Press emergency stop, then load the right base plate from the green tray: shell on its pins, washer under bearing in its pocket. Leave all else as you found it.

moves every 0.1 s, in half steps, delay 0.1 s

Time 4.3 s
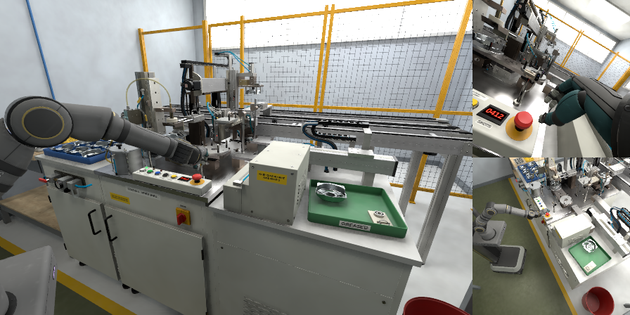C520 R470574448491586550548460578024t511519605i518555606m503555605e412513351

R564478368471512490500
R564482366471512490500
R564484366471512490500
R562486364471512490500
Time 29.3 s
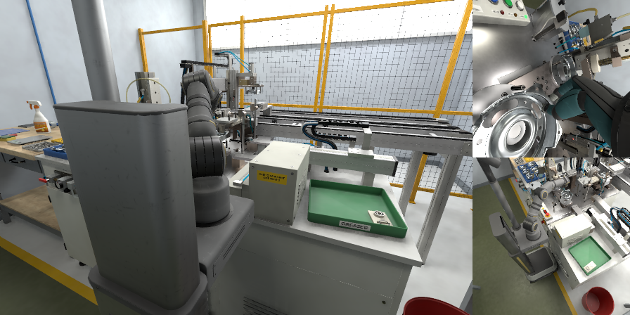C520 R463566531524593527406515530000t513534604i518542605m504540604e474504436

R498500496
hold
hold
R502500500500502498500
R502502500
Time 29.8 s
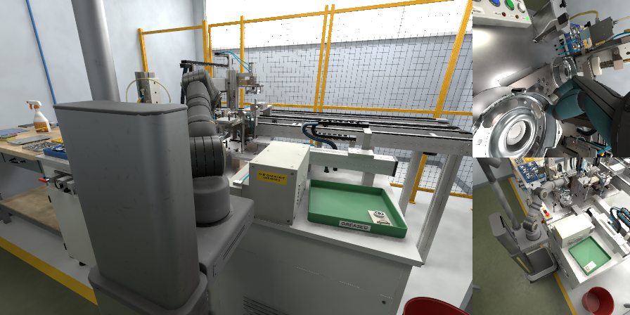C520 R462566531523593528405515529000t513534604i518542605m504540604e474504436

R500508500
R502510500
R502514498
R502518500
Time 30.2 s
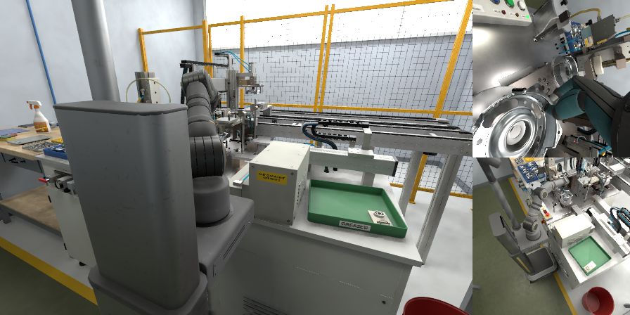C520 R462568531524593528406516529000t513534604i518542605m504540604e473504436

R502518500
R502518500
R502518500
R502520500
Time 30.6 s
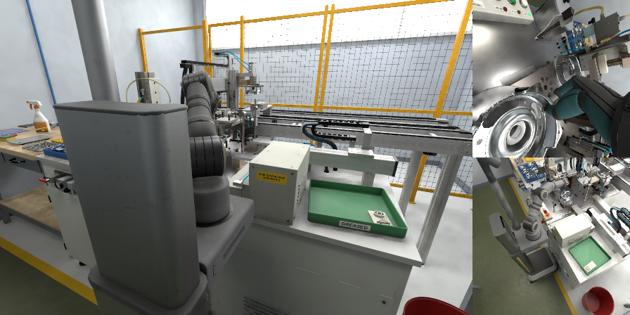C520 R462571531524593527406516529000t513534604i518542605m504540604e473505437

R502518500
R502518500
R502514500
R500512498
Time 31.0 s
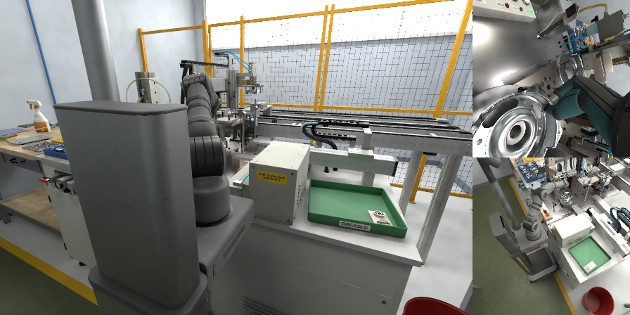C520 R462574531524593528406516529000t513534604i518542605m504540604e474506438

hold
hold
hold
hold
R502500500
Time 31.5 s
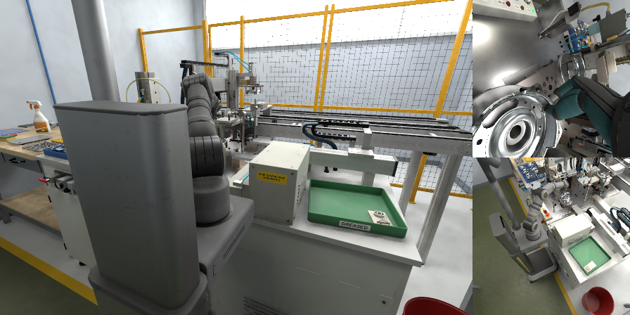C520 R462575531524593527406516529000t513534604i518542605m504540604e473506438

R504502500
R504504500
R502504498t501529484i497477488m500494497
R502502498t500511496i499492497m500498499
Rt500499500i500501500m500501500
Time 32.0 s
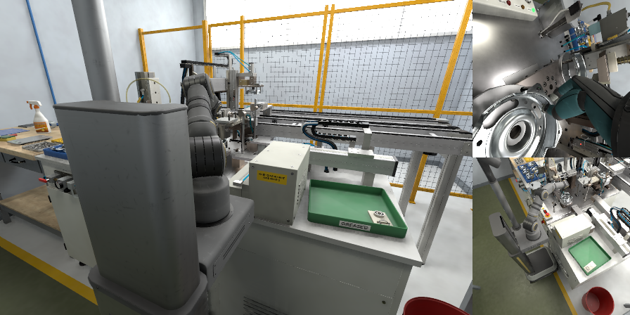C520 R462576531524593527406516529000t513534604i518543606m504541605e474506438

Rt500499500
Rt500499500i500502500m500502500
Rt500499499i500502499m500502499
Rt500495500i500507500m500508500
